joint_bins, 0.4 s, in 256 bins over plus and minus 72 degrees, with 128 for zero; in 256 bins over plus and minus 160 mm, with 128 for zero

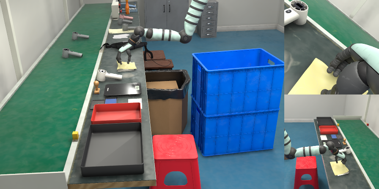R joints 3 13 93 -21 -67 13, 550 38 50, 1 5 -100, 99 10 2, 35, tips 15 22 124, 23 72 125, 5 73 125, -13 72 122, -33 72 110. Torso joints 267. Base. Camera 463 2209 792, -1 -91 -42, -100 3 -4

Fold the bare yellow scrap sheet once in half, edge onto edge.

128 126 125 131 131 126 75 128 129 128 128 127 128 128 126 128 128 127 128 128 127 128 128 128 128 128
